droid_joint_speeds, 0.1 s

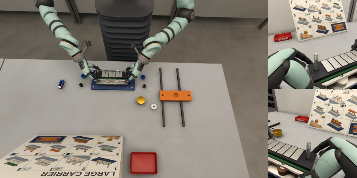R joints 11 39 -34 102 52 -41 60, 428 -132 61, 1 65 -76, 100 0 1, 35, tips 13 6 105, 13 70 105, 5 37 55. L joints 15 22 -38 99 35 -50 72, 429 16 62, 0 -65 -76, -100 0 0, 35, tips 12 -6 105, 13 -70 106, 5 -37 54. Torso joints 398. Base. Camera 814 41 792, -39 2 -92, -1 100 3

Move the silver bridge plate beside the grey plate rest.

[0.01, 0.07, 0.06, 0.19, 0.04, -0.18, 0.16, 0.75, 0.000, 0.000, 0.000, 0.000, 0.000, 0.000, 0.000, 0.000, 0.000, 0.01, 0.02, 0.06, 0.21, 0.08, -0.25, 0.11, 0.75, 0.000, 0.000, 0.000, 0.000, 0.000, 0.000, 0.000, 0.000, 0.000, 0.000, 0.000, 0.000, 0.00]
